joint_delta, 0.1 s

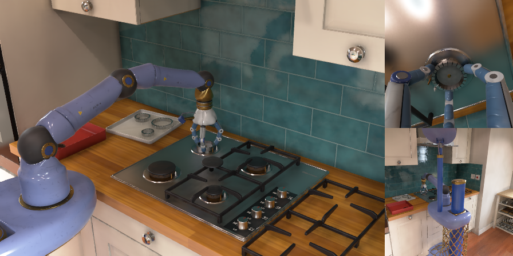R joints -2 68 -27 43 26 73 -47, 694 -87 22, 0 -1 -100, 87 50 0, 64, tips 0 -39 146, 34 21 147, -34 21 147. Torso joints 595. Base. Camera -597 -1206 882, 67 61 -42, 66 -75 -3

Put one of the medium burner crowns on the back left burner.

R498499500502500499502486t500502499i497498499m503498499 B500500500
